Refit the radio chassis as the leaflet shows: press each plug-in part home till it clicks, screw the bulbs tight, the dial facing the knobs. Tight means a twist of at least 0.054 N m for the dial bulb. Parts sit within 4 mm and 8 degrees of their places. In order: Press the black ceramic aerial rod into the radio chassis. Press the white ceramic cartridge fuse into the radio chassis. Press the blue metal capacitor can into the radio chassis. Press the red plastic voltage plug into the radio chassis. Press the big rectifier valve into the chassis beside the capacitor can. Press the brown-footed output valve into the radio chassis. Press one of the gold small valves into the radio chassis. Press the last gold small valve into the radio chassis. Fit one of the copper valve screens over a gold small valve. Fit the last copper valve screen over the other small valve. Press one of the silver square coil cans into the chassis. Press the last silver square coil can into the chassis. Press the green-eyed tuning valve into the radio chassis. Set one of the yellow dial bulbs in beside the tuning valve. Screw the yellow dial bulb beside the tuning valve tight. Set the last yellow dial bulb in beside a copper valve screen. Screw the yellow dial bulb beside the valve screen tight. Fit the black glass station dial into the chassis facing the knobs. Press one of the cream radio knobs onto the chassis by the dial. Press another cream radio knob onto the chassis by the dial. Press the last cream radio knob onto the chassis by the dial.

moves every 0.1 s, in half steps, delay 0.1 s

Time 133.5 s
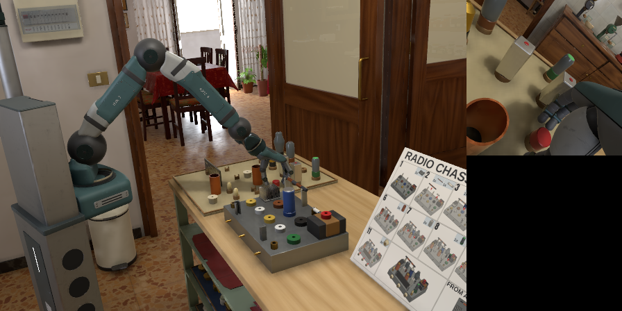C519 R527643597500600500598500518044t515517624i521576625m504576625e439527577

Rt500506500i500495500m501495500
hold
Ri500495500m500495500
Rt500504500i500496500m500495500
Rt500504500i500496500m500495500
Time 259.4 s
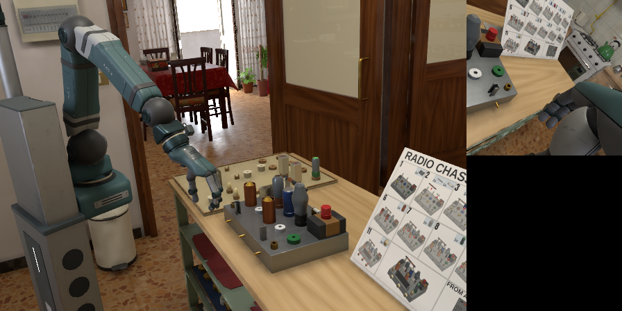C519 R475607484500600500573500431050t515514625i521579626m504579625e397507553

R477500459498510499500
R486498478
hold
hold
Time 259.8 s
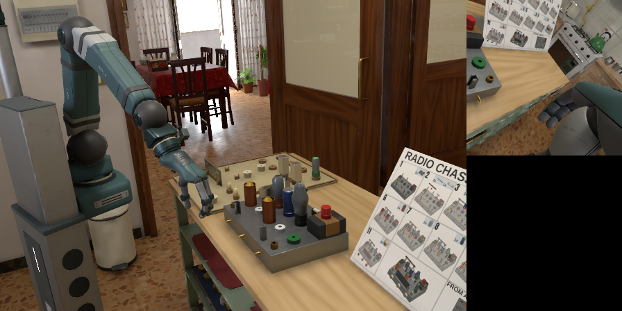C519 R472606479500600500569500428050t515514625i521579626m504579625e397508552

hold
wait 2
B500500502
B500500508
B499500516
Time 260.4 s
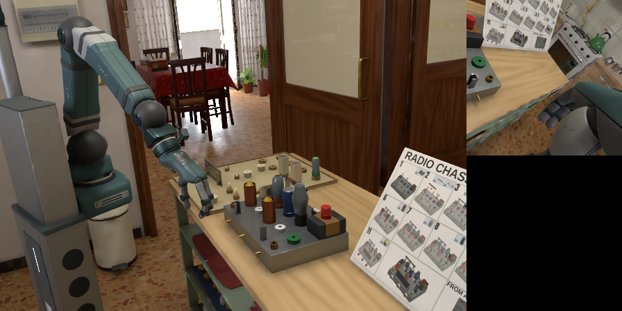C519 R473606480500600499570499429050t515514625i521579626m504579625e397508552

B498500525
B497500534
B497500542
R500500503 B497500548
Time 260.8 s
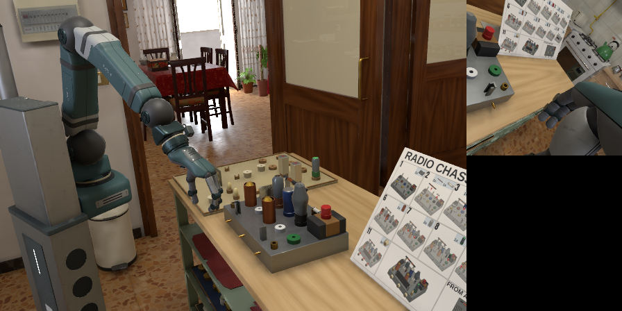C519 R479606489500600500577499436050t515514625i521579626m504579625e397508553

B497500555
B496500562
R500500500 B496500567
B495500571
